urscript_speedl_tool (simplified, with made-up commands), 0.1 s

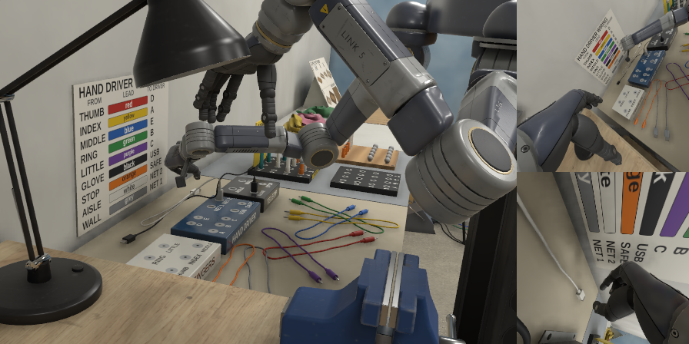R -159 437 1432, 32 64 70, -91 0 42, 13, tips 15 27 125, 15 66 126, 7 43 74, -10 40 66, -21 39 59. L -14 161 818, -5 100 -2, 69 2 -72, 96, tips 15 12 123, 21 -106 124, 4 -106 125, -13 -107 122, -28 -104 102. Base. Camera 500, 2 28 96, 100 -6 0

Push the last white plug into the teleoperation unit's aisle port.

right: speedl(in_tool([0.000, 0.000, 0.000, 0.00, 0.00, 0.00]), a=5)
right: rq_move(222)
right: set_thumb([0.000, 0.000, 0.000])
right: set_index([0.000, 0.000, 0.000])
right: set_middle([0.000, 0.000, 0.000])
right: set_ring([0.000, 0.000, 0.000])
right: set_little([0.000, 0.000, 0.000])
left: speedl(in_tool([0.000, 0.000, 0.000, 0.00, 0.00, 0.00]), a=5)
left: rq_move(0)
left: set_thumb([0.000, 0.000, 0.000])
left: set_index([0.000, 0.000, 0.000])
left: set_middle([0.000, 0.000, 0.000])
left: set_ring([0.000, 0.000, 0.000])
left: set_little([0.000, 0.000, 0.000])
set_base([0.000, 0.000, 0.00])
